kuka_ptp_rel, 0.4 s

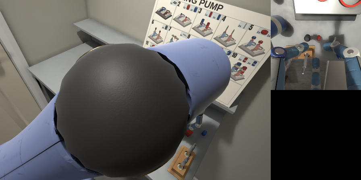R joints -112 -36 -126 98 -32 63 31, 465 -235 120, -1 0 -100, 81 -58 0, 35, tips 0 -26 146, 22 13 147, -22 13 147. Torso joints 531. Base. Camera 105 -230 589, 61 32 -73, 54 -84 8

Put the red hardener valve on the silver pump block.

PTP_REL {A1 0.08, A2 -3.04, A3 0.17, A4 -0.29, A5 -3.12, A6 -1.06, A7 14.48}
GRIP(35.6)
SET_torso({t1 -1.3})
